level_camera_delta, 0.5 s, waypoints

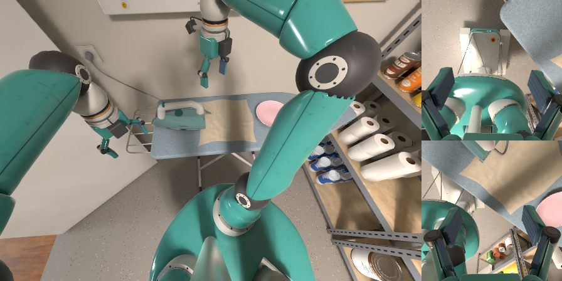R 10 302 419, 0 100 0, 67 0 75, 81. L -250 383 215, 0 100 0, 64 0 77, 96. Camera 1477, 0 86 50, 100 0 0

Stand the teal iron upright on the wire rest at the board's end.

R469513501507550504493 L458499448500500500500
